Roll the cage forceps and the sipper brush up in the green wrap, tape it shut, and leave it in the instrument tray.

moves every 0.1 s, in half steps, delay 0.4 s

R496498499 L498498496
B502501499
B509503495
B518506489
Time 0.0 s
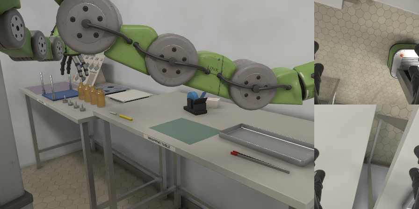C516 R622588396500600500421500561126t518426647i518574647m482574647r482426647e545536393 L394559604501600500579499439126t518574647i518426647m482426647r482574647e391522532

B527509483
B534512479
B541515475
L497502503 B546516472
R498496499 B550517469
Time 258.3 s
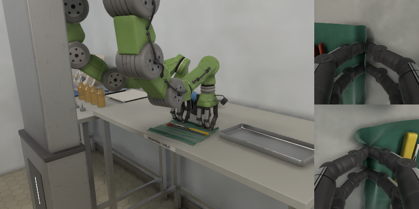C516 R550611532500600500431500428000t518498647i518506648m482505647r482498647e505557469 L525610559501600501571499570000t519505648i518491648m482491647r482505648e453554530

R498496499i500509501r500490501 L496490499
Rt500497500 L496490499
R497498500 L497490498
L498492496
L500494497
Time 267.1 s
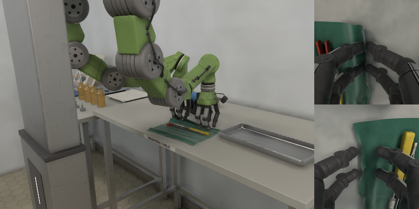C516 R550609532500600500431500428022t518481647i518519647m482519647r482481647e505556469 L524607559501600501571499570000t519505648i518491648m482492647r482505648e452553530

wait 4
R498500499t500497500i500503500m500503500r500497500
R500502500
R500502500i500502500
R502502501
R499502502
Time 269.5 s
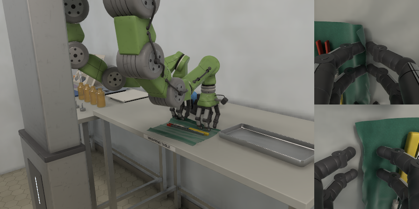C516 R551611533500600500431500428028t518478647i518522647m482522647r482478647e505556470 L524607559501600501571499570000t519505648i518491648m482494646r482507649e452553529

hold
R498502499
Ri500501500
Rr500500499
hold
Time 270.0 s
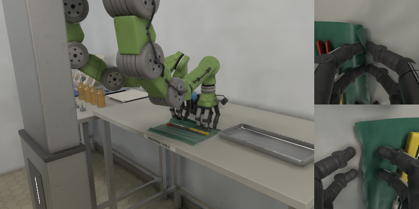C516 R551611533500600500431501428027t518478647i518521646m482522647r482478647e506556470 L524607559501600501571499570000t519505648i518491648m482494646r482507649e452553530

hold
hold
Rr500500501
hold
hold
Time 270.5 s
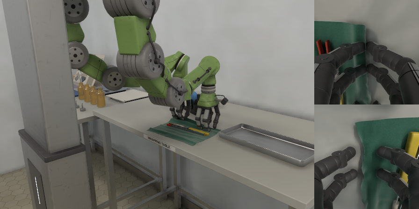C516 R551611533500600500431500428028t518478647i518522646m482522646r482478646e506556470 L524607559501600501571499570000t519505648i518491648m482494646r482507649e452553530

Ri500501501
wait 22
Rt500501500i500500501r500501500
Rt500506500i500495500m500495500r500506500
hold
Rt500506500i500495500m500495500r500506500
Rt500506500i500495500m500495500r500506500
Rt500506500i500495500m500495500r500506500
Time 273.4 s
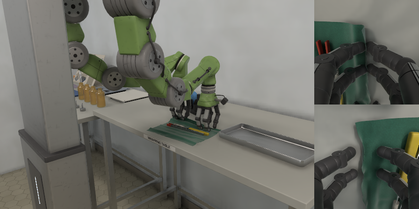C516 R551611533500600500431500428025t518480647i518521647m482521647r482480647e506556470 L524607559501600501571499570000t519505648i518491648m482494646r482507649e452553530

Rt500506500i500495500m500495500r500506500
Rt500506499i500496500m500496500r500506499
Rt500506499i500496500m500496500r500506499
Rt500505500i500496501m500496501r500506500
Rt500504500i500496500m500496500r500505500
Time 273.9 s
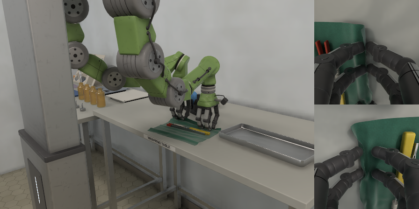C516 R551611533500600500431500428009t518489647i518514646m482514646r482488647e505556470 L524607559501600501571499570000t519505648i518491648m482494646r482507649e452553530

Rt500504500i500495500m500495500r500505500
Rt500505499i500494499m500494499r500506499
R498502496t500505499m500496499
Rt500506497i500491496m500491496r500509496
Rt500512494i500482492m500482492r500518491
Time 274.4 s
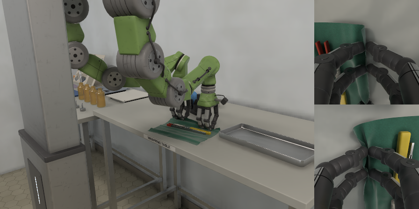C516 R551611533500600501431501428000t518496648i518509648m482510648r482494648e505556470 L524607559501600501571499570000t519505648i518491648m482494646r482507649e452553530

Rt500518490i500475486m500474486r500526485
Ri500475486m500473486r500527484
hold
hold
hold
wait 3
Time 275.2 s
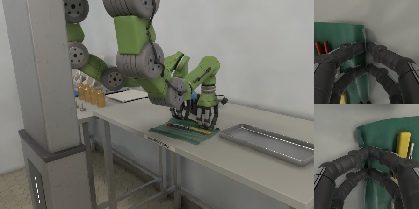C516 R551611533500600501431501428000t518499646i518506646m482510647r482495648e505556470 L524607559501600501571499570000t519505648i518491648m482494646r482507649e452553530

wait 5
R497498498 L497498498
R495494496499502502500 L498494496
R495488496 L497492495
R497484495 L495492496
R497484495 L495492496
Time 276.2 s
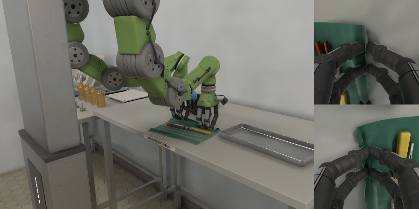C516 R551611533500600501431501428000t518499646i518506646m482510647r482495648e505556470 L524607559501600501571499570000t519505648i518491648m482494646r482507649e452553529

R497482495 L495492496499500502500
R495484496 L495492493
R497484498498502499500 L495488496
R497486498 L495492496
R497488498 L495492496500498500500
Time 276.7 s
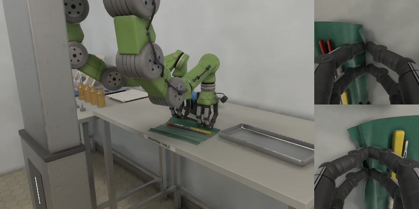C516 R550608532500600500430500428000t518499646i518506646m482510647r482495648e505556470 L524605558501600501571499570000t519505648i518491648m482494646r482507649e452553529

hold
R497496498
hold
hold
hold
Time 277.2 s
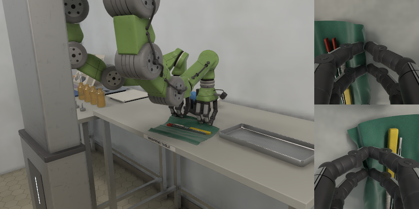C516 R549605531500600500430500429000t518499646i518506646m482510647r482495648e505555470 L523603557500600500571500571000t519505648i518491648m482494646r482507649e451552529

hold
hold
hold
hold
hold
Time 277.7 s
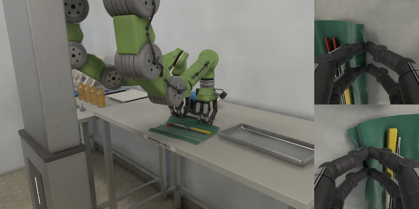C516 R549604531500600499430500429000t518499646i518506646m482510647r482495648e505555470 L523603557500600500571500571000t519505648i518491648m482494646r482507649e452552529

hold
hold
hold
hold
hold
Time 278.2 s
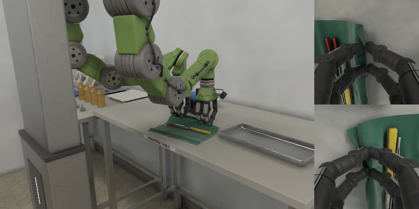C516 R549604531500600499430500429000t518499646i518506646m482510647r482495648e505555470 L523603557500600500571500571000t519505648i518491648m482494646r482507649e451552529

hold
hold
hold
hold
hold
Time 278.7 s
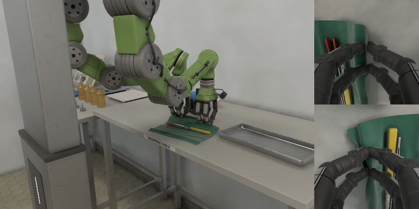C516 R549604531500600499430500429000t518499646i518506646m482510647r482495648e505555470 L523603557500600500571500571000t519505648i518491648m482494646r482507649e452552529

hold
hold
L498498499
hold
hold
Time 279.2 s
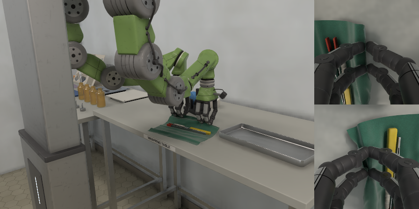C516 R549604531500600499430500429000t518499646i518506646m482510647r482495648e505555470 L523603557500600500571500571000t519505648i518491648m482494646r482507649e451552529

hold
hold
hold
hold
hold
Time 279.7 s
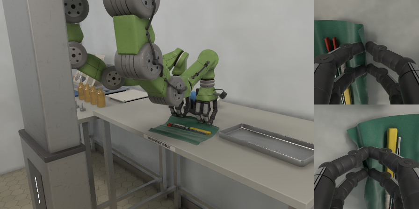C516 R549604531500600499430500429000t518499646i518506646m482510647r482495648e505555470 L523603557500600500571500571000t519505648i518491648m482494646r482507649e452552529

hold
hold
hold
hold
hold
hold
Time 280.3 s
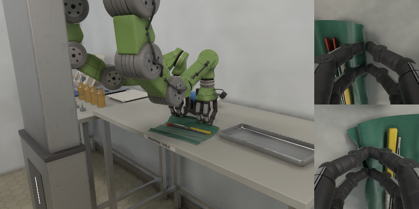C516 R549604531500600499430500429000t518499646i518506646m482510647r482495648e505555470 L523603557500600500571500571000t519505648i518491648m482494646r482507649e452552529

hold
hold
hold
R503500500 L502500501500502500500
R508502503500502500500 L506504505
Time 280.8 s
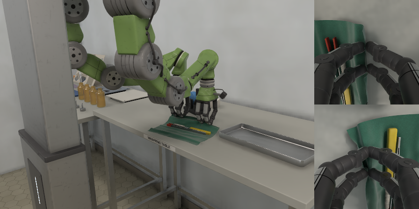C516 R549604531500600499430500429000t518499646i518506646m482510647r482495648e505555470 L523603557500600500571500571000t519505648i518491648m482494646r482507649e452552529

R509502505500504500500 L509504507500502500500
R509502505 L508504506500502500500
R508502503503504500500 L509502507501504498500
R508502503503504500500 L506502505
R508500503501504498500 L508500503500504500500
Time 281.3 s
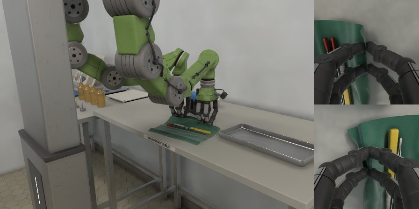C516 R550605532500600499429499430000t518499646i518506646m482510647r482495648e506555471 L524604558500600500571500570000t519505648i518491648m482494646r482507649e453552530

R506500505 L509500505
R508502506500504500500 L509502507500502500500
R509502505 L509504507501502498500
R509500505500504500500 L511500506501504498500
R509500505 L509502505500504500500
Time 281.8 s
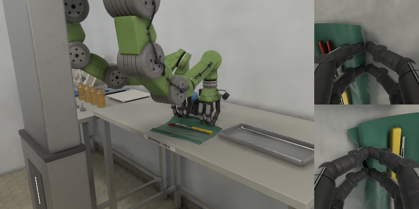C516 R552606533500600500427500432000t518499646i518506646m482510647r482495648e507555471 L526605560500600500573500568000t519505648i518491648m482494646r482507649e455552531

R509500505500504500500 L509500505500504500500
R508500503 L509500507
R509498505501504498500 L509500507500504500500
R508500503501504498500 L511500509
R509498505500504500500 L511500506501504498500
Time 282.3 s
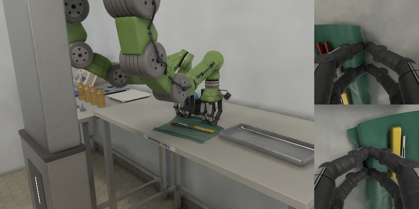C516 R555606535500600500425500434000t518499646i518506646m482510647r482495648e509553473 L529605562500600500575499566000t519505648i518491648m482494646r482507649e458551532

R509498505500504500500 L512500507501504498500
R509498505 L511500506
R509500505500504500500 L512498507500504500500
R509498505 L511498506500504500500
R508498503500504500500 L511498506500504500500
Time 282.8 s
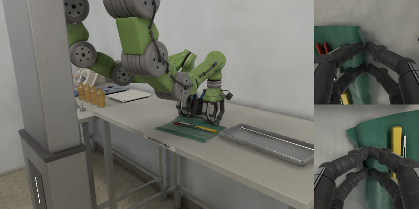C516 R558606536500600500423500437000t518499646i518506646m482510647r482495648e511552476 L532606564501600501577499564000t519505648i518491648m482494646r482507649e461549534

R503500502 L508498503
L502498501
R498498499
hold
hold
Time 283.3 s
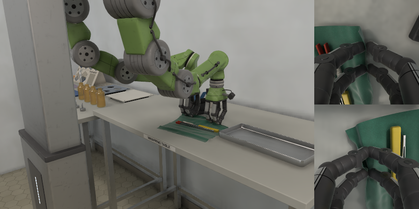C516 R560607538500600500421500439000t518499646i518506646m482510647r482495648e513551477 L536606566500600500579500561000t519505648i518491648m482494646r482507649e464548535

hold
hold
hold
hold
hold
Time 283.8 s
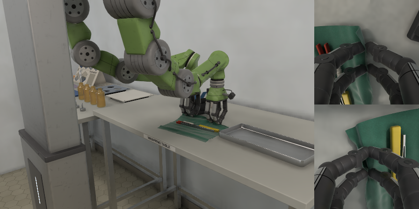C516 R561607538500600500421500439000t518499646i518506646m482510647r482495648e513551477 L536606566500600500579499561000t519505648i518491648m482494646r482507649e465548535

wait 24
R497494498502492497500 L495492496501492498500
R497490495504486495500 L493484492502486497500
R493488492504484495500 L489482489504484495500
R493488492504484495500 L487484487505484494500
R492488491505488494500 L486486489507488495500
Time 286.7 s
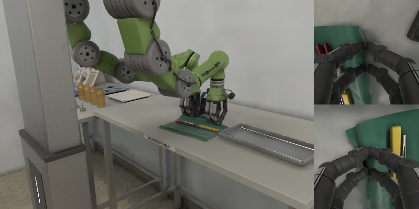C516 R561607538500600500421500439000t518499646i518506646m482510647r482495648e513551477 L536606566500600500579499561000t519505648i518491648m482494646r482507649e465548535

R492490491507492495500 L486486489507492495500
R492490491508496493500 L487488487505496494500
R490492490508498493500 L486488486506498492500
R487490487507500491500 L484490485509500492500
R485488483509500492500 L484490482509500492500
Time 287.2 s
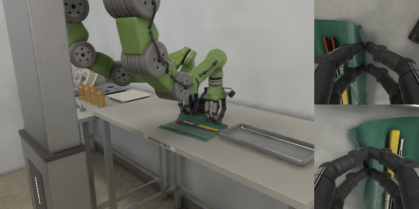C516 R559604536505600504429506429000t518499646i518506646m482510647r482495648e509554473 L533602564505600505570493571000t519505648i518491648m482494646r482507649e459550532

R484490482510500490500 L482492481509500492500
R485492483510500490500 L482490481510500490500
R484494485510500490500 L482494481511500489500
R484496485510500490500 L484496482510500490500
R484500485510500490500m500474486 L484498485512500491500
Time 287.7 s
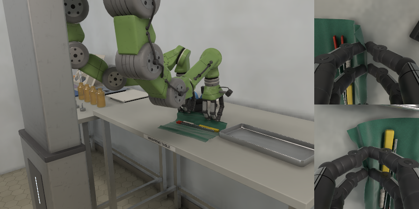C516 R557602534510599511431515429000t518499646i518506646m482510647r482495648e505557468 L531600561511599511569484571000t519505648i518491648m482494646r482507649e452553528

R486500486511500489500 L484498485510500490500
R487502487511500489500 L484502485511500489500
R488502486511500489500 L486506486511500489500
R486506486511500489500 L486508486513500490500
R486506486511500489500 L486510486511500489500
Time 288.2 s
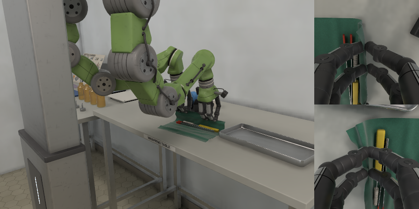C516 R554601530520596521433529431000t518499646i518506646m482509647r482495648e496562457 L526598556520596521567470568000t519505648i518491648m482494646r482507649e441558522

R487508487511500489500 L487512484511500489500
R489506489511500489500 L490510487511500489500t500481489
R491504493508500493500 L492506491
R495500496
hold
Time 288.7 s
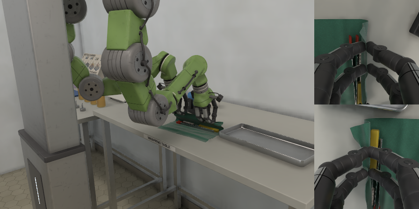C516 R551602528528591529436541434000t518499646i518506646m482509647r482495648e490565449 L524599554529591530564459565000t519505648i518492648m482494646r482507649e432560520

hold
hold
hold
hold
hold
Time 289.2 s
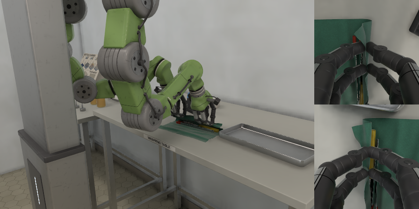C516 R550602526533588534439547437000t518499646i518506646m482509647r482495648e487566444 L522601552533588534561452563000t518505648i518492647m482494646r482507649e427562518

hold
hold
hold
hold
hold
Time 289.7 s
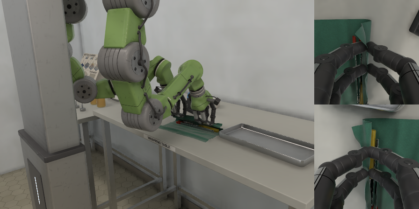C516 R550602526533588534439547437000t518499646i518506646m482509647r482495648e487566444 L522601552533588534561452563000t519505648i518492647m482494646r482507649e427562518

hold
hold
hold
hold
hold
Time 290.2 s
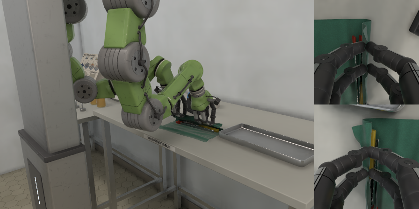C516 R550602527533588534439547437000t518499646i518506646m482509647r482495648e487566444 L522601552533588534561452563000t519505648i518492647m482494646r482507649e427562518

hold
hold
hold
hold
hold
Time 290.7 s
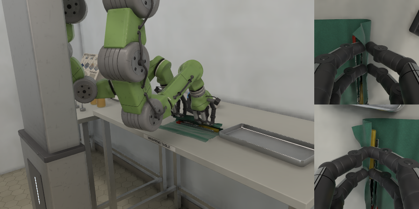C516 R550602526533588534439547437000t518499646i518506646m482509647r482495648e487566444 L522601552533588534561452563000t519505648i518492647m482494646r482507649e427562518

hold
hold
hold
hold
hold
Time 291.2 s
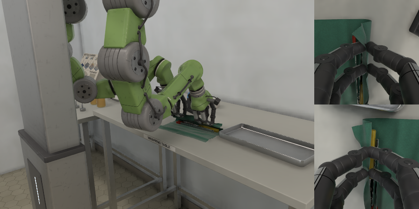C516 R550602526533588534439547437000t518499646i518506646m482509647r482495648e487566444 L522601552533588534561452563000t519505648i518492647m482494646r482507649e427562518

hold
hold
hold
hold
hold
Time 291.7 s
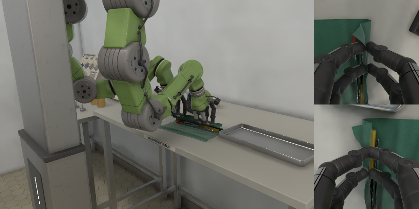C516 R550602526533588534439547437000t518499646i518506646m482509647r482495648e487566444 L522601552533588534561452563000t519505648i518492647m482494646r482507649e427562518

hold
R497504498505500497500 L495504493505500497500
R495506493509500492500 L491510488509500492500
R492508491510502490500 L489512489510500490500
R491506493509502492500 L490510490509500492500
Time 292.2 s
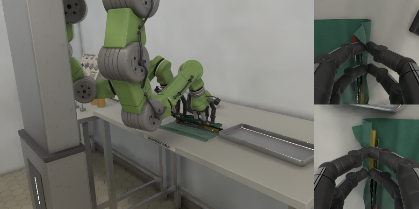C516 R550602526533588534439547437000t518499646i518506646m482509647r482495648e487566444 L522601552533588534561452563000t519505648i518492647m482494646r482507649e427562518

R492508494508500493500 L492510491506500492500
R495508493508500493500 L495510493506500492500
R495508493507500495500 L494510495505500494500
R494506495507500495500 L494510495507500495500
R495506496 L494508495
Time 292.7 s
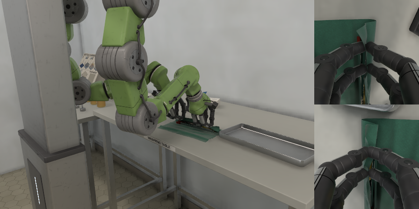C516 R549604525538584539441555441000t518499646i518506646m482509647r482495648e483567439 L521603550538583540558445559000t519505648i518492647m482494646r482507649e422563517

R494508495504500495500 L495508493504500495500
R494508495504500495500 L498506496504500495500
R495506496 L497508498
hold
R500500497
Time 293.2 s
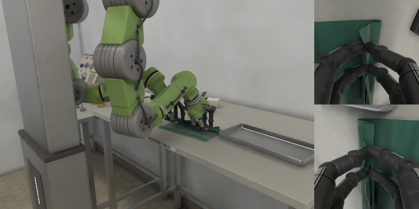C516 R548606525541580543443560443000t518499646i518506646m482509647r482495648e480567434 L520606549542580544556440557000t519505648i518492647m482494646r482507649e417564517

hold
R498498499
hold
hold
L501502498
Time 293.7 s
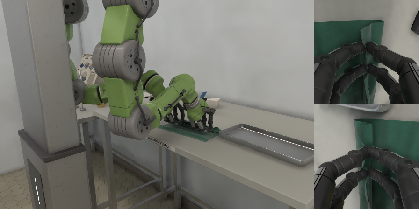C516 R547607524543579544444562444000t518499646i518506646m482509647r482495648e479567432 L520607549543578545555438556000t519505648i518492647m482494646r482507649e416564517

R498498499 L501502498
hold
hold
hold
L498498499
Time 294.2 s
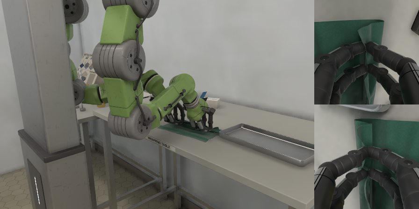C516 R547607524543579544445562444000t518499646i518506646m482509647r482495648e479567432 L520607549543578545555438556000t519505648i518492647m482494646r482507649e416564517

hold
hold
hold
hold
hold
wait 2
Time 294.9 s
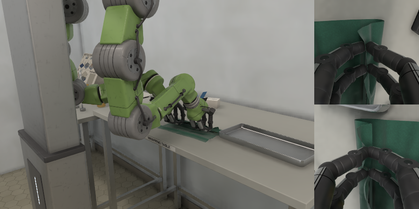C516 R547607524543579544445562444000t518499646i518506646m482509647r482495648e479567432 L520607549543578545555438556000t519505648i518492647m482494646r482507649e416564517

hold
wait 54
R500498500498500503500 L500496500498500503500
R500498500493500505500t500511494i500481490m500478489r500522488 L499494502493502505500t500484491i500522488m500519490r500477486
R500498500491500508500t500500498i500494496m500490495r500508495 L499494502491502508500t500496496i500509495m500506496r500491493
R498498499491500508500t500490500i500505500m500502499r500494498 L499498502491500508500t500507498i500497498m500495500r500504497
